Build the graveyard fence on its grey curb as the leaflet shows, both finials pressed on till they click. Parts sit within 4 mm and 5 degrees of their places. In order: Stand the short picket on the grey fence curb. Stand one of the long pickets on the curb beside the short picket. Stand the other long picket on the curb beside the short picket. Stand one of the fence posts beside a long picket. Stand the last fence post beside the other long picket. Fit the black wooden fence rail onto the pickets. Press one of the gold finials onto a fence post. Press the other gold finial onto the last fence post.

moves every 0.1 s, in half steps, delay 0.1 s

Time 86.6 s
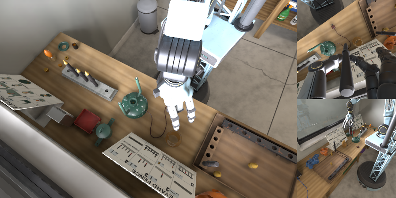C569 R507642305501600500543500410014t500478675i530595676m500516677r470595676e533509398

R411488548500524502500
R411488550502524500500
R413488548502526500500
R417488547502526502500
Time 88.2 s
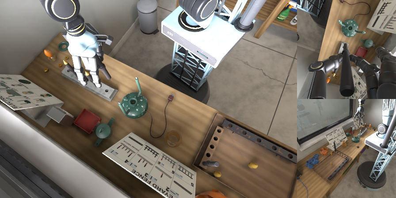C569 R435637346501600500480500402014t500478675i530595676m500516677r470595676e518511401

R416508542502514502500
R416508544502514502500
R416506544500514502500
R415506546500514502500
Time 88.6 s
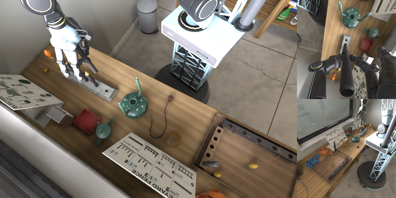C569 R417639355501600501470501405014t500478675i530595676m500516677r470595676e508514399

R416508544500514500500
R416508544500510500500
R414506544500508502500
R411504546500506502500
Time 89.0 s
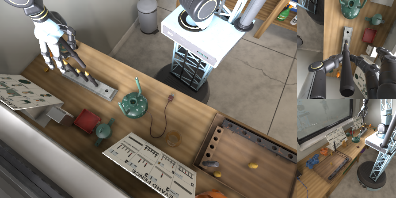C569 R399640365501600500461501408014t500478675i530595676m500516677r470595676e496518397

R411504546500506502500
R409506546500508502500
R409508546500508502500
R411512546502506502500
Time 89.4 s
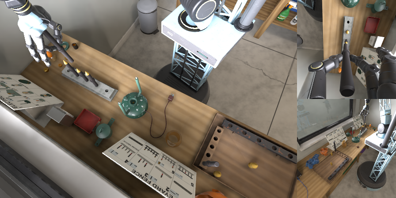C569 R381641375501600500456500410014t500478675i530595676m500516677r470595676e483525397

R414514544502506502500
R418520543
R420530543500504502500
R422548543
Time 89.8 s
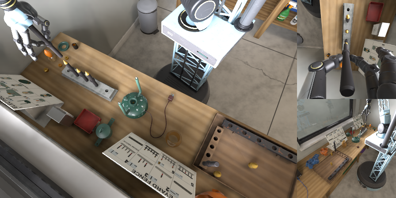C569 R363644385501600501453501412014t500478675i530595676m500516677r470595676e469534398

R428562541
R447572529498502502500
R468578517e458544498
R481586506
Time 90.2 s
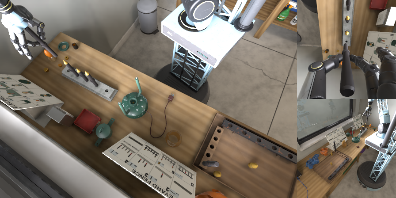C569 R348656393501600500451501413014t500479675i530595676m500516677r470595676e455546400

R488594499
R492600503498500502500
R495602506
R500592504
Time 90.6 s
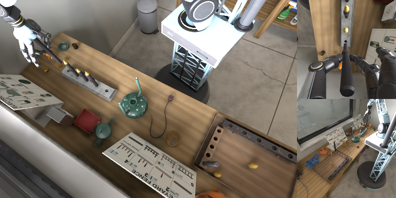C569 R345676394501600499451500413014t500479675i530595676m500516677r470595676e448555400

R502578500
R502558500
R502544502500500502500
R500522502
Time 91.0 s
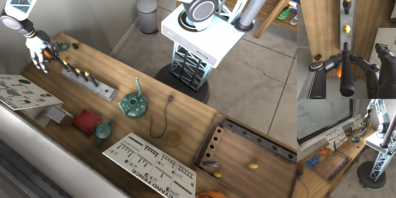C569 R345693395501600499451499413014t500479675i530595676m500516677r470595676e442562400

R502508500
hold
hold
hold
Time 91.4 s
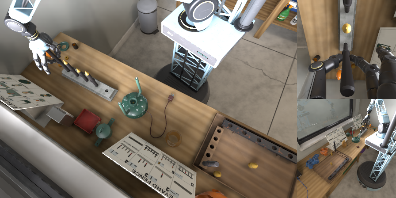C569 R345696395500600499451499413014t500479675i530595676m500516677r470595676e441563400

R502500500500500502500
hold
R502500498
R502502498
R502504498
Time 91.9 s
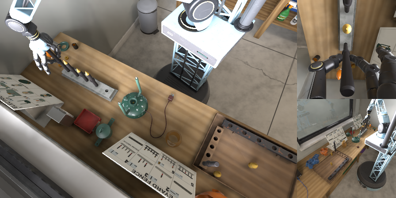C569 R345696395499600499451498413014t500479675i530595676m500516677r470595676e442562400

R502504500
R500504500
hold
R500502498
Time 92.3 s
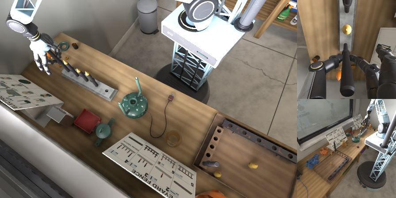C569 R345697395499600499451498413014t500479675i530595676m500516677r470595676e442563400

R500502500
R500504500
R500504500
R500504500
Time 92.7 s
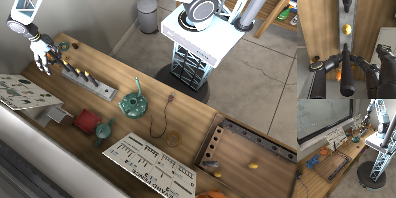C569 R345698395499600499451498413014t500479675i530595676m500516677r470595676e441563400

hold
R500502500
R500504500
R502506500
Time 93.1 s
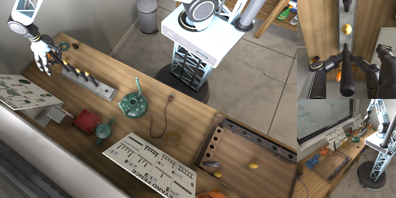C569 R345699395499600499451498413014t500479675i530595676m500516677r470595676e441564400

R502506500
R502506500
R500506500
R500508500
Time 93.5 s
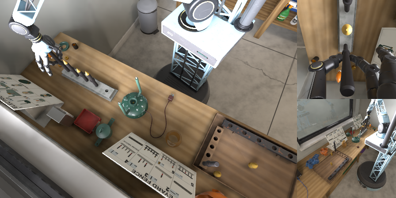C569 R345700395499600499451498413014t500479675i530595676m500516677r470595676e441564400

R500508500
R502510500
R500508500
R500510500
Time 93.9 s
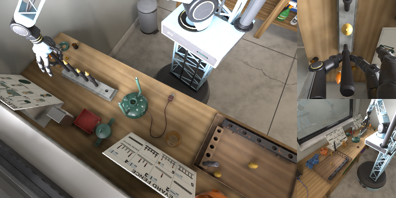C569 R345702395499600499451498413014t500479675i530595676m500516677r470595676e440565400

R500508500
R502508500
hold
R500504500
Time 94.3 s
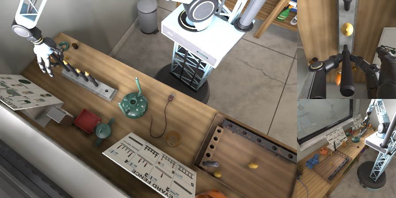C569 R345704395499600499451498413014t500479675i530595676m500516677r470595676e439566400

R500504500
R500504500
R502504500
R502504500
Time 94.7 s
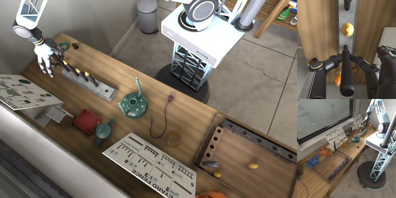C569 R345705395499600499451498413014t500479675i530595676m500516677r470595676e439567400

R500500500
hold
hold
hold
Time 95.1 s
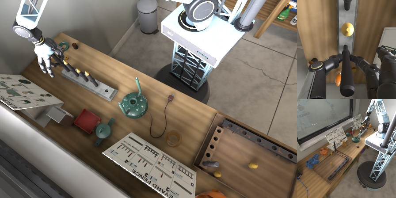C569 R345705395499600499451498413015t500478675i530595676m500517678r470595676e439567400

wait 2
Rm500475488
Rt500508497m500488495
Rt500499500m500499500
Rm500501500
Rt500499500
Rt500499500
Rt500499500m500501500
Rt500494500i500504498m500506500r500504498
Rt500489500i500515492m500513500r500516492
Rt500486501i500520488m500515500r500520489
Rt500491500i500519488m500511500r500521486
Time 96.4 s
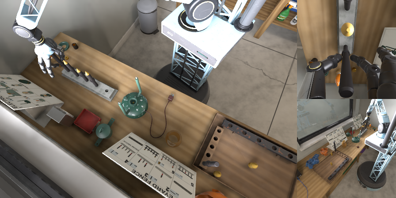C569 R345705395499600499451498413028t500472675i530600674m500523678r470600674e439567400

Rt500496500i500516489m500505500r500514489
hold
R500492500i500506495r500506495
R500482500i500502498
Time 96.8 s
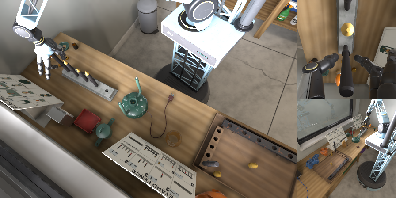C569 R345705395499600499451498413046t500464675i530622659m500533678r470621660e439567400

R500470500i500502498r500502498
R502462500i500504496
R502452500
R500442502r500501499
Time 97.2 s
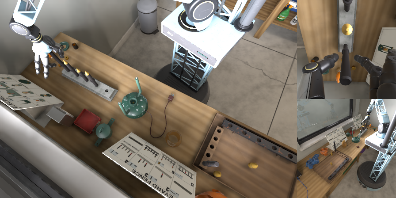C569 R345700395499600499451498413046t500464675i530622660m500533678r470624658e441564400

R500438502
R500438502
R500442500
R500448498
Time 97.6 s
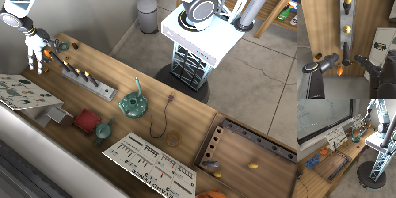C569 R345687395498600499451498413046t500464675i530622659m500533678r470624657e445558401

R500458498
R500468500
R500480500
R500490500
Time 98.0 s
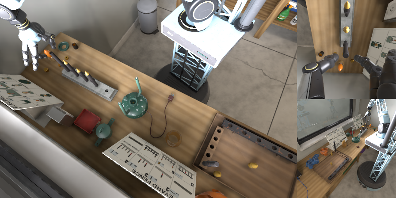C569 R345678395499600499451498413046t500464675i530622659m500533678r470624657e448554401

hold
hold
R502500500
R513494493500498500500
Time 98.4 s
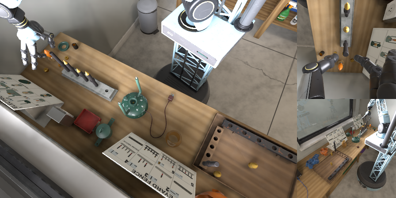C569 R345677395499600499451498413046t500464675i530622659m500533678r470624657e448554401

R527486486500496500500
R544474480502494500500
R555464475502494500500
R567462466502492498500
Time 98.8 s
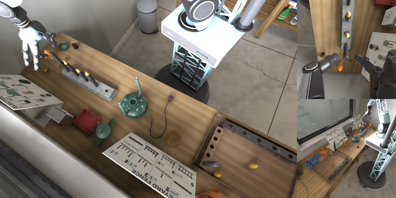C569 R352673392499600499453499411046t500464675i530622660m500533678r470624657e452549400

R576466461502490496500
R578474457502490496500
R579480455500490498500
R581484455500490498500
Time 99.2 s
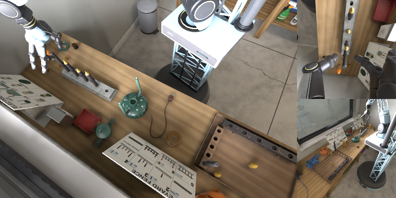C569 R367667383500600501459500409046t500464675i530622660m500533678r470625657e464539397

R582484457500490498500
R584486456500490498500
R584488456500490500500
R585490454500490498500
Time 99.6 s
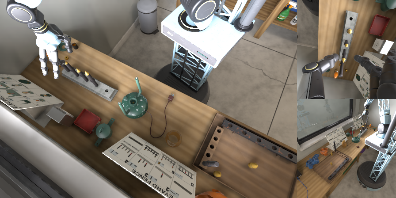C569 R384664374500600500466500406046t500464675i530622660m500533678r470625657e476530396

R581490453500490498500
R579490453500490498500
R581490451500488498500
R583490451500488500500
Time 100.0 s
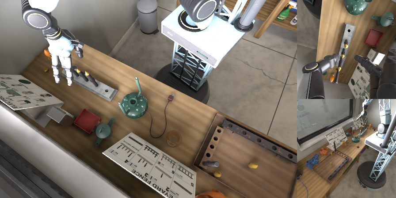C569 R401662364500600501473500404046t500464675i530622660m500533678r470625657e487523394

R585490452500490500500
R585490452500490498500
R583492450500490498500
R583494450500490498500
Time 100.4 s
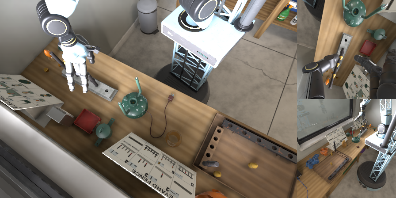C569 R419660353499600501481501402046t500464675i530622660m500533678r470625657e498518394

R583496450500490498500
R581494449500488498500
R579496449500490498500
R579496449498490498500
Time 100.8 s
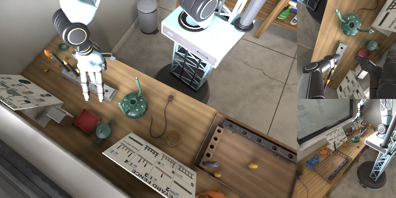C569 R435659342500600501489501401046t500464675i530622660m500533678r470625657e507515393

R581498449498490500500
R579500449500488500500
R577502447500486500500
R577504445500480498500
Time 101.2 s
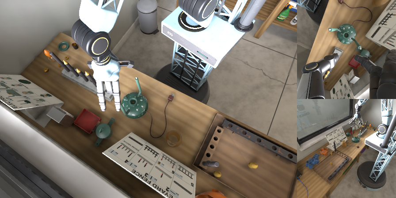C569 R452659331499600501497501400046t500464675i530622660m500533678r470625657e514513393

R576504443500476498500
R574502439500474498500
R574500439498474498500
R574498439498474500500
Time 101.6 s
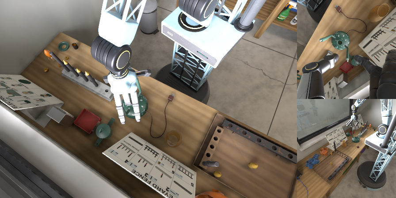C569 R468659319500600501514501401046t500464675i530622660m500533678r470625657e517513390

R574498439498474500500
R576500437500474498500
R574500439500474498500
R574500441500474500500
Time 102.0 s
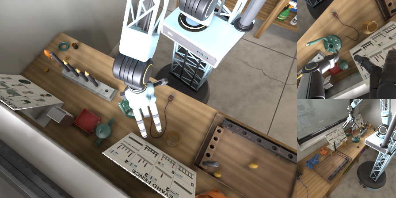C569 R483659305500600501533501405046t500464675i530622660m500533678r470625657e520514385

R574500441498474500500
R574502439498474498500
R572504440500474498500
R572504440500476500500
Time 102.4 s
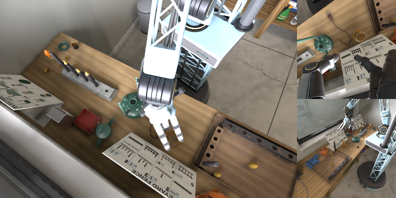C569 R499659293500600501550501413046t500464675i530622660m500533678r470625657e521516379

R574504441498476500500
R574502443498476500500
R576502443498476498500e514514459
R580506439498480498500
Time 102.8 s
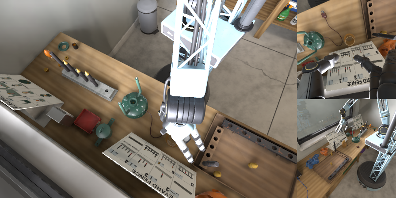C569 R514660280499600501565501424046t500464675i530622660m500533678r470625657e522518371

R585510434500482500500
R589514434500484500500
R593516434498484500500
R590520438498484500500
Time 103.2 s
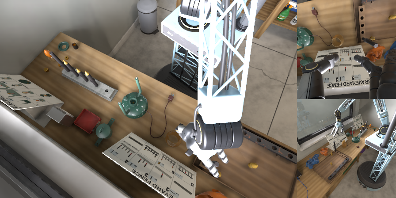C569 R531662266500600501574501433046t500464675i530622660m500533678r470625657e525523360

R584526442498484500500
R575534447498486498500
R567538454498484500500
R554540465498484500500
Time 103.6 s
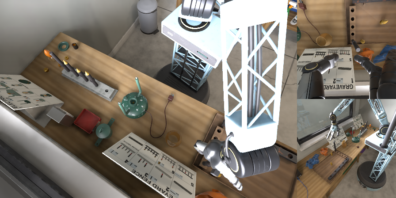C569 R548668254500600501581501441046t500464675i530622660m500533678r470625657e529530347

R543544474498486500500
R530562483498492498500
R521582490498496498500
R511596495500498500500
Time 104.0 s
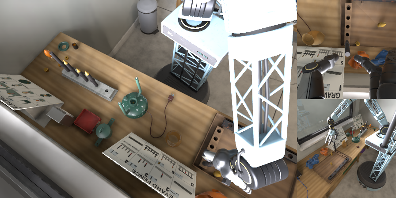C569 R557680249500600501586500448046t500464675i530622660m500533678r470625657e531538337

R502596498500498500500
R498586502
R496574504
R498556502
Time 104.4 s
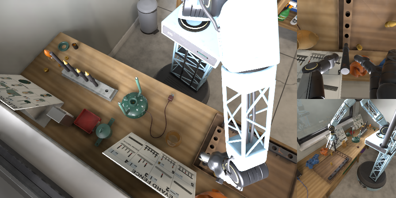C569 R557699248500600501586501449046t500464675i530622660m500533678r470625657e532548327

R500540500
R500522500
hold
hold
